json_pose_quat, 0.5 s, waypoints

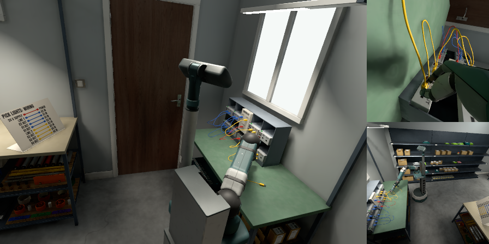R 712 416 77, 85 -11 -52, 11 99 -3, 2, tips 15 36 124, 16 63 126, 6 45 62. Base. Camera -440 -445 918, 45 79 -41, 89 -45 10
{"arm": {"position": [0.712, 0.416, 0.077], "rotation": [0.487, 0.043, 0.872, -0.039], "gripper": 0.002, "thumb": [0.015, 0.036, 0.124], "index": [0.016, 0.063, 0.126], "middle": [0.006, 0.045, 0.062]}, "base": [0.000, 0.000, 0.000]}

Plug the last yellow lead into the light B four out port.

{"arm": {"position": [0.736, 0.417, 0.075], "rotation": [0.481, 0.052, 0.874, -0.041], "gripper": 0.000, "thumb": [0.016, 0.046, 0.121], "index": [0.017, 0.051, 0.123], "middle": [0.006, 0.045, 0.063]}}
